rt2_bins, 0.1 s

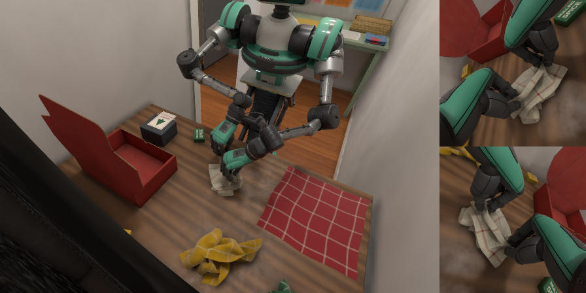R 516 26 64, 0 1 -100, 97 -24 0, 0, tips 16 37 125, 21 52 126, 5 51 126, -13 47 122, -28 49 110. L 582 101 66, 1 0 -100, -42 91 0, 0, tips 16 -38 125, 22 -52 126, 3 -53 126, -13 -47 122, -28 -49 109. Base. Camera 1049 300 694, -62 -34 -70, -51 86 4

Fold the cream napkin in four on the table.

0 128 128 128 128 128 128 255 128 128 128 128 128 128 128 128 128 128 128 128 128 128 128 128 128 128 128 128 128 212 127 139 130 128 116 130 128 118 128 128 118 129 128 120 129 128 128 128
